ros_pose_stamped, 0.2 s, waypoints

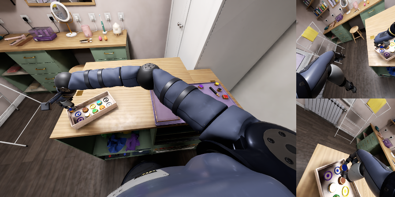R 545 241 81, -1 -1 -100, 57 82 -1, 10, tips 15 31 124, 16 66 125, 7 45 63, -11 43 56, -22 42 51. L 381 422 309, 0 0 -100, -97 -26 0, 96, tips 15 12 123, 21 -106 124, 4 -106 125, -13 -107 122, -28 -104 102. Camera 120 -27 535, 58 -23 -78, -37 -93 0
right_pose: {position: {x: 0.5445, y: 0.2414, z: 0.0807}, orientation: {x: -0.298, y: -0.955, z: 0.004, w: 0.002}}
right_gripper: {position: 0.0102}
right_thumb: {thumb_x: 0.0152, thumb_y: 0.0306, thumb_z: 0.1242}
right_index: {index_x: 0.0155, index_y: 0.0661, index_z: 0.1252}
right_middle: {middle_x: 0.0067, middle_y: 0.0454, middle_z: 0.0630}
right_ring: {ring_x: -0.0105, ring_y: 0.0433, ring_z: 0.0555}
right_little: {little_x: -0.0221, little_y: 0.0416, little_z: 0.0508}
left_pose: {position: {x: 0.3807, y: 0.4220, z: 0.3088}, orientation: {x: -0.794, y: 0.608, z: -0.002, w: 0.001}}
left_gripper: {position: 0.0960}
left_thumb: {thumb_x: 0.0150, thumb_y: 0.0120, thumb_z: 0.1231}
left_index: {index_x: 0.0211, index_y: -0.1057, index_z: 0.1242}
left_middle: {middle_x: 0.0040, middle_y: -0.1062, middle_z: 0.1253}
left_ring: {ring_x: -0.0126, ring_y: -0.1069, ring_z: 0.1215}
left_little: {little_x: -0.0282, little_y: -0.1044, little_z: 0.1022}

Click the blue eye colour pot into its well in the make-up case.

right_pose: {position: {x: 0.5472, y: 0.2437, z: 0.0746}, orientation: {x: -0.297, y: -0.955, z: -0.001, w: -0.002}}
right_gripper: {position: 0.0000}
right_thumb: {thumb_x: 0.0163, thumb_y: 0.0417, thumb_z: 0.1210}
right_index: {index_x: 0.0171, index_y: 0.0541, index_z: 0.1219}
right_middle: {middle_x: 0.0067, middle_y: 0.0451, middle_z: 0.0632}
right_ring: {ring_x: -0.0103, ring_y: 0.0428, ring_z: 0.0557}
right_little: {little_x: -0.0211, little_y: 0.0402, little_z: 0.0522}
left_pose: {position: {x: 0.3805, y: 0.4209, z: 0.3095}, orientation: {x: -0.794, y: 0.608, z: -0.002, w: 0.001}}
